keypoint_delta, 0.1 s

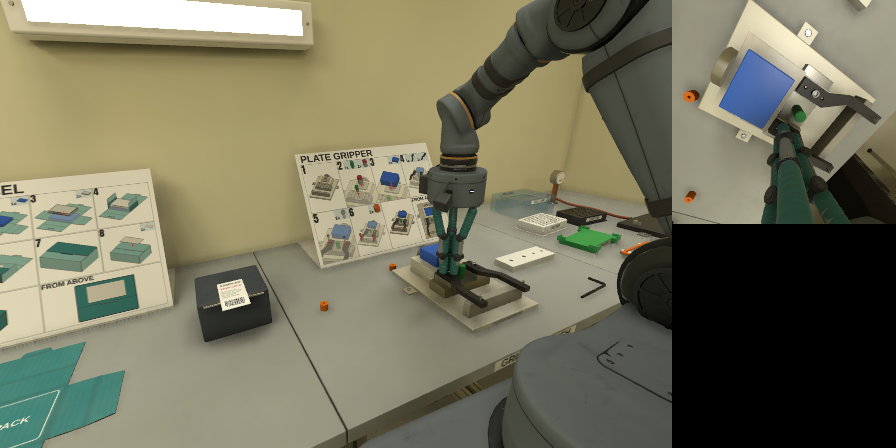R 217 308 579, 0 100 0, 98 0 18, 7. Base. Camera 1222, -1 34 94, 100 4 0

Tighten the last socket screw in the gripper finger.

R500500499506500512492500488 B500500500
